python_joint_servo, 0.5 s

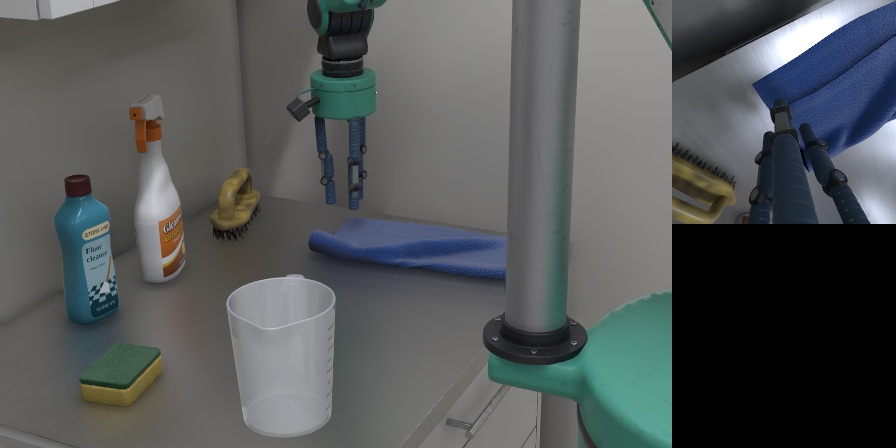R joints -52 49 23 53 0 55 34, 601 726 63, 0 -1 -100, 32 -95 1, 38. Torso joints 260. Camera -871 -58 668, 82 45 -36, 47 -88 -3
arm.servo_j([-0.906, 0.856, 0.409, 0.927, -0.007, 0.952, 0.586])
arm.gripper.move(0.038)
torso.move(0.260)

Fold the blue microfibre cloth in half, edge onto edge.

arm.servo_j([-0.910, 0.868, 0.402, 0.914, 0.003, 0.958, 0.573])
